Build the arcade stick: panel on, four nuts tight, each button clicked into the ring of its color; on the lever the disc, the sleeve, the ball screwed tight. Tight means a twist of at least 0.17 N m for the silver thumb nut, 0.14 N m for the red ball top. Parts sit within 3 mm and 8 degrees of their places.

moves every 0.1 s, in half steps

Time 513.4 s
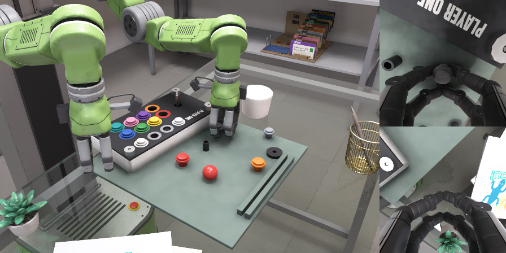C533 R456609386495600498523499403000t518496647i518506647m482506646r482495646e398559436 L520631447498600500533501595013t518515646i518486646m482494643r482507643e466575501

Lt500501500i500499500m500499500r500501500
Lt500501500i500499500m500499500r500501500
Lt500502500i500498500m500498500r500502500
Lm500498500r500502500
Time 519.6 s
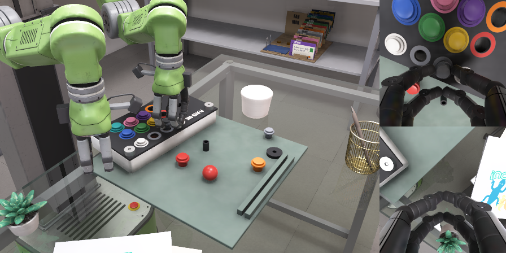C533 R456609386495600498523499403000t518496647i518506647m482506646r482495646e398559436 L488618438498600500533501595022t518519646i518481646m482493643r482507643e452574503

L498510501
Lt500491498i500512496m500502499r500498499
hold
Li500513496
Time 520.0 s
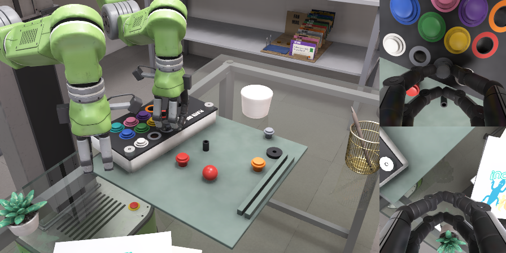C533 R456609386495600498523499403000t518496646i518505646m482505646r482496646e398559436 L488619438498600500533501595018t518517646i518484645m482493642r482506642e452574503

L499500503t500491497m500503499r500497499
hold
L499500503
L499502503t500493498i500511497m500502500r500498500
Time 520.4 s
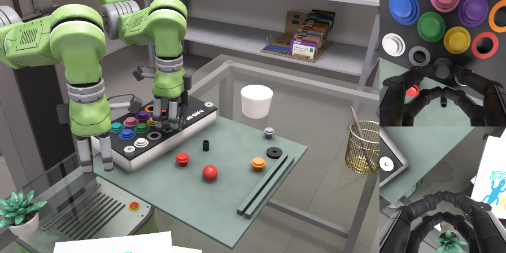C533 R456609386495600498523499403000t518496646i518505646m482505646r482496646e398559436 L488619438498600500533501595017t518517646i518483646m482494642r482506642e452575503

Lt500497499i500504499m500501500r500499500
Lt500501500i500499500m500499500r500501500
Lt500502500i500498500m500498500r500502500
Lt500502500i500498500m500498500r500502500
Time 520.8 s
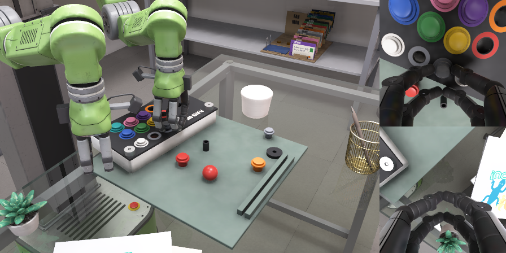C533 R456609386495600498523499403000t518496647i518506647m482506646r482495646e398559436 L488619438498600500533501595023t518520647i518480647m482492643r482508643e452575503

Lt500502500i500498500m500497500r500503500
Lt500505500i500496500m500492501r500508501
Li500495499m500489502r500511502
Lt500502500i500497500m500489503r500511503
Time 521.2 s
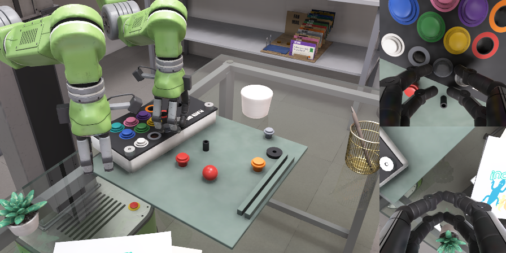C533 R456609386495600498523499403000t518496647i518506647m482506646r482495646e398559436 L488619438498600500533501595032t518524647i518476646m482483644r482516644e452575503

Li500499500m500492502r500509502
Lm500495502r500506502
L499490503m500497501
L499480503t500497500i500502500m500502501r500499501
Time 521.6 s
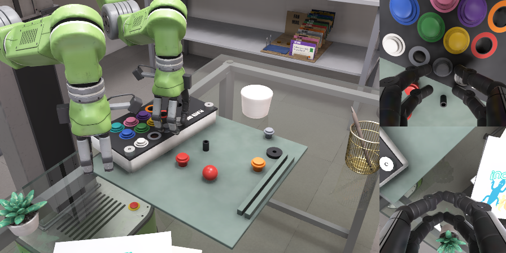C533 R456609386495600498523499403000t518496647i518506647m482506646r482495646e398559436 L488618438498600500532501595032t518524647i518476646m482477647r482523647e452574503

L501482502t500491500i500508500m500505500r500492500
L503490501t500490500i500511500r500493500
Lt500495500i500505500m500506500
Lt500496500i500505500m500505500r500495500
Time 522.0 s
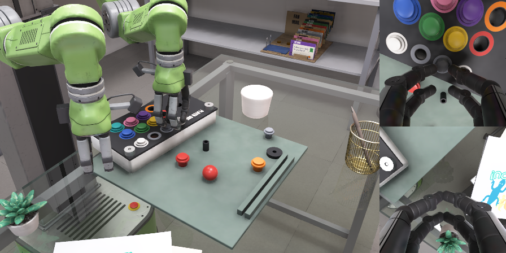C533 R456609386495600498523499403000t518496647i518506647m482506646r482495646e398559436 L488616438498600500532501595015t518515647i518484647m482483647r482516647e452573503

L499498503t500499499i500502499m500502499r500498499
Lt500495498i500507498m500506498r500493498
Lt500498500i500502500m500502500r500498500
Lt500497501i500503501m500503501r500497501
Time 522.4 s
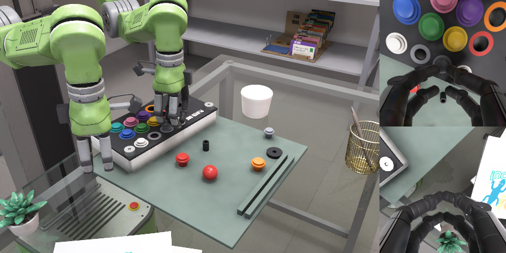C533 R456609386495600498523499403000t518496647i518506647m482506646r482495646e398559436 L488616438498600500532501595007t518511646i518488646m482487646r482512646e452573503

Lt500497501i500502501m500503501r500497501
Lt500496500i500504500m500504500r500496500
Lt500495500i500505500m500505500r500495500
Lt500495500i500505500m500505500r500495500
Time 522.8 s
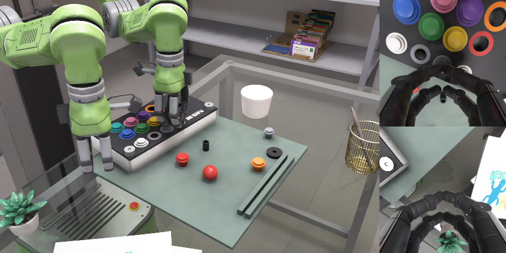C533 R456609386495600498523499403000t518496647i518506647m482506646r482495646e398559436 L488616438498600500532501595000t518507647i518492647m482492647r482508647e452573503

Lt500497500i500505500m500505500r500496500
L499502503t500496498i500505498m500505498r500495498
L501506502t500492496i500511495m500511495r500489495
L501510502t500489495i500515493m500515493r500485493
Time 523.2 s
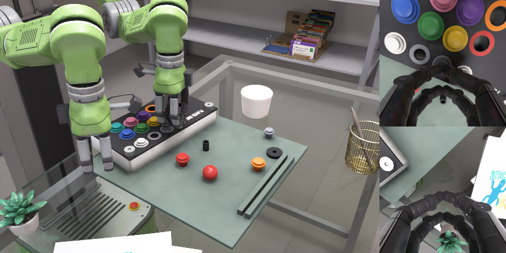C533 R456609386495600498523499403000t518496647i518506647m482506646r482495646e398559436 L489617438498600500533501595000t518505646i518493647m482494647r482506647e452574503

L499510503i500515493
L497510504
hold
hold
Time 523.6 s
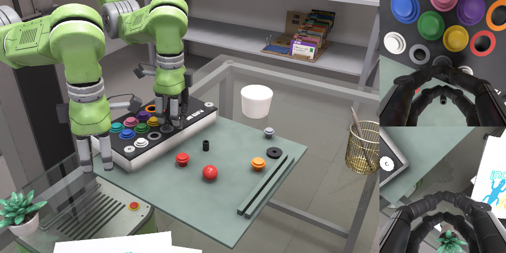C533 R455609386495600498523499403000t518496647i518506647m482506646r482495646e398559436 L488618438498600500533501595000t518505646i518494646m482494647r482505646e452574503

L499500503
L502490504
L522486504t500494497i500510495m500509495r500491495
L547486507t500499499i500504498m500503498r500497498
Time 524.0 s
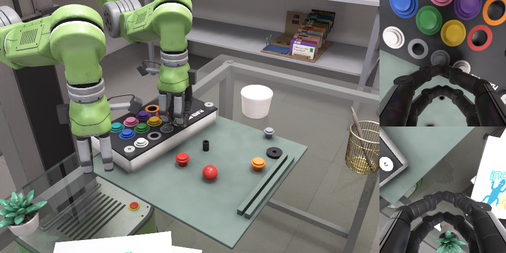C533 R456609386495600498523499403000t518496647i518506647m482506646r482495646e398559436 L492616439498600500533501595000t518505647i518493647m482494646r482506646e453573503

L573488509t500507500i500495500m500494500r500506500
L592492507t500503500i500498500m500498500r500503500
L606498507t500507500i500493500m500493500r500507500
L614502505499500498500t500503500i500497500m500497500r500503500
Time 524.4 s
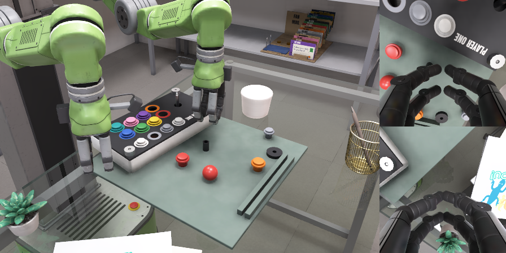C533 R456609386495600498523499403000t518496647i518506647m482506646r482495646e398559436 L513615440497600500532501595006t518511647i518489646m482489646r482511646e463569498

L612500506t500508500i500492500m500492500r500508500
L609494505t500502500i500497500m500497500r500503500
L607494504t500507500i500493500m500493500r500507500
L603498506t500502500i500497500m500497500r500503500
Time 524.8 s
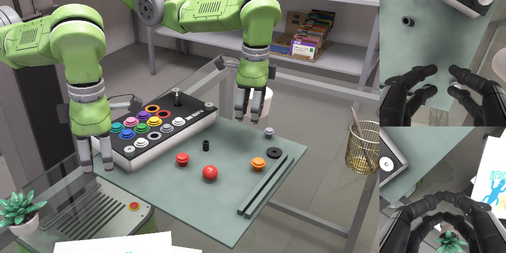C533 R456609386495600498523499403000t518496647i518506647m482506646r482495646e398559436 L537615441497600500532501595018t518517647i518483646m482483646r482517646e479562492

L591500508t500508500i500492500m500492500r500508500
L576502507498498496500t500502500i500497500m500497500r500503500
L552502504t500505500i500494500m500494500r500506500
L529502503t500503500
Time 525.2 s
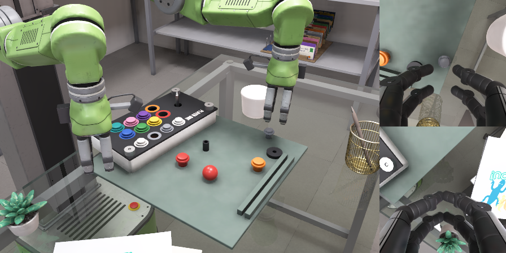C533 R456609386495600498523499403000t518496647i518506647m482506646r482495646e398559436 L552616442497600500532501595029t518522647i518477647m482478646r482522646e491553489

L511500503i500497500
L501498502
L498498501
hold
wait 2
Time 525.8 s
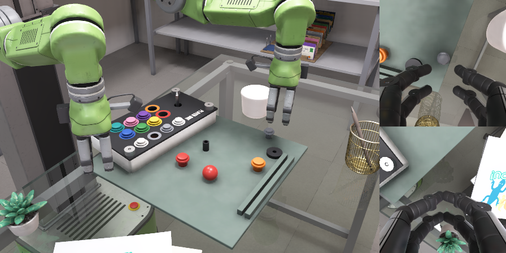C533 R456609386495600498523499403000t518496647i518506647m482506646r482495646e398559436 L553616442498600500532501595033t518524647i518476647m482475646r482525646e492552489

L497510504
L497524504
L497542504
L496552502
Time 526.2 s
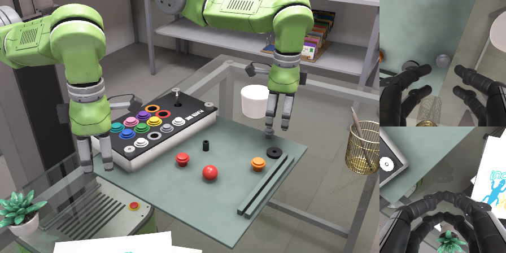C533 R456609386495600498523499403000t518496647i518506647m482506646r482495646e398559436 L553622443498600500532501595033t518524647i518476647m482475646r482525646e492554489

L496542502
L498526501
L498510501
hold
